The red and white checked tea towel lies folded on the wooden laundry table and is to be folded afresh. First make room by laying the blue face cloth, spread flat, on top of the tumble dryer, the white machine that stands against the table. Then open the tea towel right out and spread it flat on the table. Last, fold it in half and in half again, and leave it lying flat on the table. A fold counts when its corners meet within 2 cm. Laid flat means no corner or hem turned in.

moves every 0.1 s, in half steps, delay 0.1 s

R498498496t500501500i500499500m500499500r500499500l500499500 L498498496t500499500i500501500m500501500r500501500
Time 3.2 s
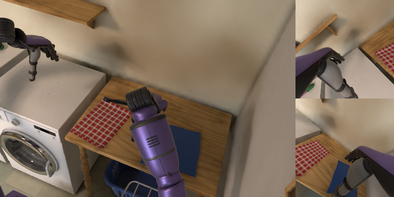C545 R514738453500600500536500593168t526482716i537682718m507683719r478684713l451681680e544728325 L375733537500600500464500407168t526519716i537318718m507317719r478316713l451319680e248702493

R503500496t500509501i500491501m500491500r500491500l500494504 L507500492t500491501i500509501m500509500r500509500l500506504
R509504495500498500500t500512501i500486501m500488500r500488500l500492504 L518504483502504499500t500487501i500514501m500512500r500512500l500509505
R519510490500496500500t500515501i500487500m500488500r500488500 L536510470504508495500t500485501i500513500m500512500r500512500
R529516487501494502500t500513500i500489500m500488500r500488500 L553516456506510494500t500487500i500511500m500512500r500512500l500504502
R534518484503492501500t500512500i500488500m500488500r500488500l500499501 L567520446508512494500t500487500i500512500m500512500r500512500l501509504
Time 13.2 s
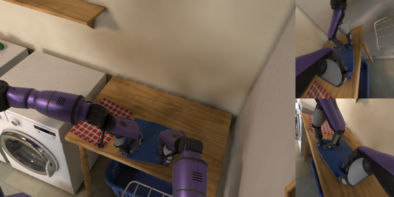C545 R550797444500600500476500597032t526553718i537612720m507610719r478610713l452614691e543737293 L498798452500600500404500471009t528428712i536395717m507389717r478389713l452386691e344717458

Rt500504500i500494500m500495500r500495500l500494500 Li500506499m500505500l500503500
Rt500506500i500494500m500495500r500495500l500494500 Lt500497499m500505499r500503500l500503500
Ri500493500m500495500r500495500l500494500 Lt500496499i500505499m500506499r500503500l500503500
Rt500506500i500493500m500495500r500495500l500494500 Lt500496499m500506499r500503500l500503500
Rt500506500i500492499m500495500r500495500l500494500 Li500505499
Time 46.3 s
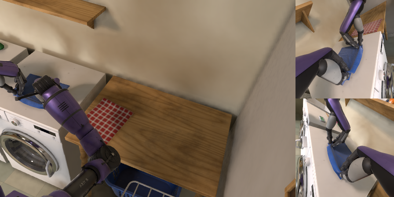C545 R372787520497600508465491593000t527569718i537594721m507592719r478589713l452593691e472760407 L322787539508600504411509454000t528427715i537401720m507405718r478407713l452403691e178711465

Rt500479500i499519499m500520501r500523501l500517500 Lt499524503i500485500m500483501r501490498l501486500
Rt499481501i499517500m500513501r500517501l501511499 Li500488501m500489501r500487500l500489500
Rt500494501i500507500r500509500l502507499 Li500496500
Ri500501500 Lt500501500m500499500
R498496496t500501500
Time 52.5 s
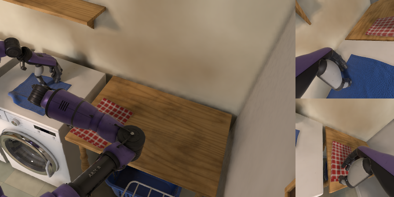C545 R426784483500600500586500551041t526549718i537615719m507616719r478616713l452620691e499717403 L366790571500600499422500438050t526457718i537381719m507381719r478379713l452376691e231710491

L530504527t501499500m499498501
L530504527m499497501e568512509
L529504525i500497501
L526504523t500499500
L520504516
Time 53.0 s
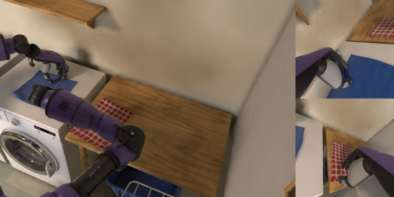C545 R426784483500600500586500551041t526549718i537615719m507616719r478616713l452620691e499718403 L374790579500600498422499438049t527456718i537381719m506380719r478379713l452376691e244710493

L512504510m500498501
L504506503
hold
Li499498500m501498500
hold
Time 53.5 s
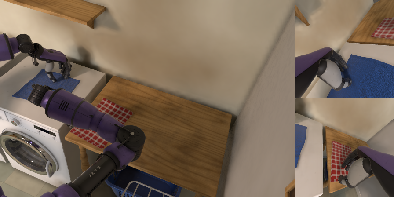C545 R426784483500600500586500551041t526549718i537615719m507616719r478616713l452620691e499718403 L378790582500600500422500438050t527456718i537380720m507380720r478379713l452376691e248711493

L499504498
L499496498t499500500
L496484497t499496500i500504500m500503500r500505500l500504500
L495464491t500495500i501506500m500505500
L493444483
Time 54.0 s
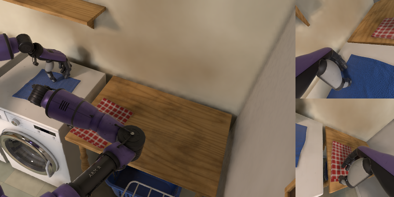C545 R426784483500600500586500551041t526549718i537615719m507616719r478616713l452620691e499718403 L377789582500600500422500437049t526455718i536380720m507379719r478380713l452377691e247710493

L488434465t500496499i500503499m500501499r500504500l500505500e503476501
L482436449t501488497i499506498m500503499r500505500l500505500e491472500
L479446434t500501500i499500500m499502500r500499500l500499500e478480496
L478456424496504502500i500498501l500497500e478490496
L484472414495508503500m500500501e482496496
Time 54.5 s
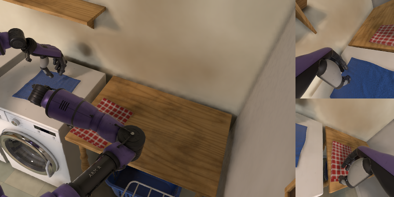C545 R426784483500600500586500551041t526549718i537615719m507616719r478616713l452620691e499717403 L374773572501600502423502437032t527444716i536388718m507385719r478387713l452383691e236702492

L490486408495510503500
L492496404493512504500
L491502403494514506500
L493504402493514504500e500504500
L495502401493512504500
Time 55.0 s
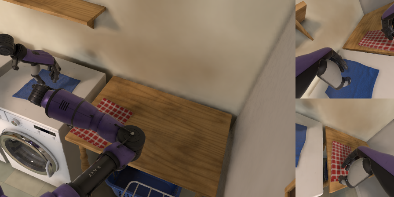C545 R426784483500600500586500551041t526549718i537615719m507616719r478616713l452620691e499717403 L371769547502600503418503443040t526451717i536385719m507385720r478384713l452380691e223700489

L495500401493512504500
L494504399493512504500
L495504401493512504500e501508502
L493504402493512504500e508502502
L493502406493512504500e508502502
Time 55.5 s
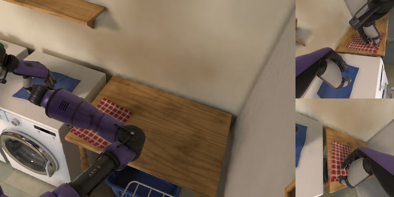C545 R426784483500600500586500551041t526549718i537615719m507616719r478616713l452620691e499717403 L369770519502600503412503452040t526451717i536385720m507385720r478384713l452380691e216700486

L495498414495512503500
L497502434
L498502458495506503500
L499502480
hold
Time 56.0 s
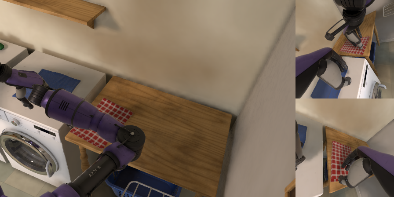C545 R426784483500600500586500551041t526549718i537615719m507616719r478616713l452620691e499717403 L368770501501600502409502458040t526451717i536385720m507385719r478384713l452380691e213699485

hold
L501498497
hold
hold
R499504503e494496506
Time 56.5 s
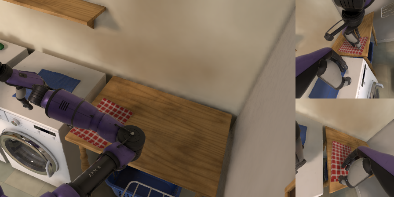C545 R426784483500600500586500551041t526549718i537615719m507616719r478616713l452620691e499717403 L368771499500600500409500460040t526451717i536385720m507385719r478384713l452380691e214699486

R500512509500502500500e497490504
R501520515e494484506
R501524520e490472510
R501528520500502500500e490472510
R501528515e492476506
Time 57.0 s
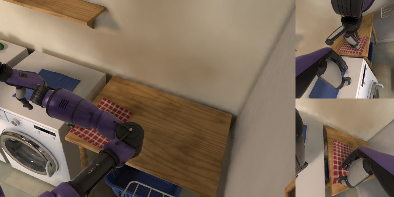C545 R427789486501600499586500550041t526549718i537615719m507616719r478616713l452620691e498712405 L368770499500600500409500460040t526451717i536385720m507385719r478384713l452380691e214699486

R500520509e492482506
R501516502e492488506
R499512498e490490507
R497506499499502498500e489488508
R496502497e487496509
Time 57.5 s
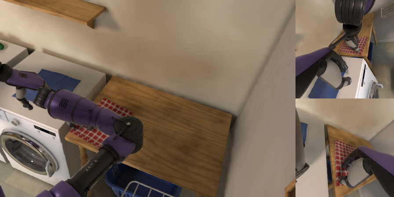C545 R427795489499600500586500551041t526549718i537615719m507616719r478616713l452620691e498705405 L368771499500600499409500459040t526451717i536385720m507385719r478384713l452380691e214700486

hold
hold
hold
R499504498
R499508498
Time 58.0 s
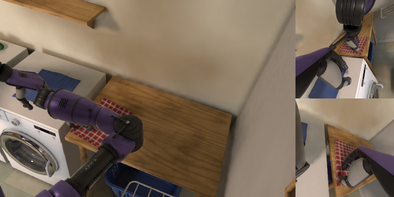C545 R427796489499600501586501550041t526549718i537615719m507616719r478616713l452620691e497704405 L368771499500600499409500459040t526451717i536385720m507385719r478384713l452380691e214699486

R499508498
hold
hold
hold
Rt500505500i500495500m500495500r500494500l500495500
hold
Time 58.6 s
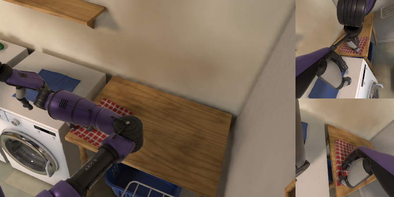C545 R427797489499600501586501550040t526549718i537615719m507615719r478616713l452619691e497704405 L368771499500600499409500459040t526451717i536385720m507385719r478384713l452380691e214699486

Ri500494500m500495500r500494500l500495500
Rt500504500i500494500m500495500r500494500l500495500
Rt500504500i500494500m500495500r500494500l500495500
Rt500505500i500493500m500495500r500494500l500495500
Rt500505500i500493500m500494500r500494500l500495500
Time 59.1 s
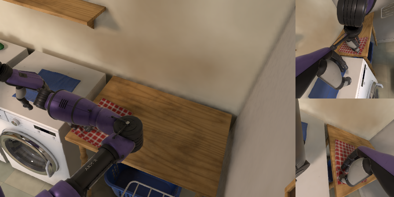C545 R427797489499600501586500550025t526555718i537606720m507606719r478605713l452610691e497704405 L368771499500600499409500459040t526451717i536385720m507385719r478384713l452380691e214699486

Rt500505500i500493499m500495500r500494500l500495500
Rt500505500i500492499m500494500r500494500l500495500
Rt500506500i500493500m500494500r500494500l500495500
Rt500506500i500494500m500494500r500494500l500495500
Rt500507499i500492499m500494499r500494500l500495500
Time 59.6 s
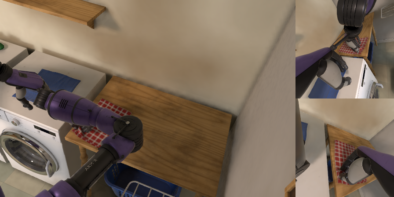C545 R427797489499600501586500550010t526561718i537597721m507597720r478595713l452602691e497704405 L368771499500600499409500459040t526451717i536385720m507385719r478384713l452380691e214699486

Rt500507500i500491499m500494500r500494500l500495500
Rt500507499i500492499m500495500l500495500
Rt500506500m500495500l500495500
Rt500504499m500499500l500495500
Rt501514496i499490497m500496498
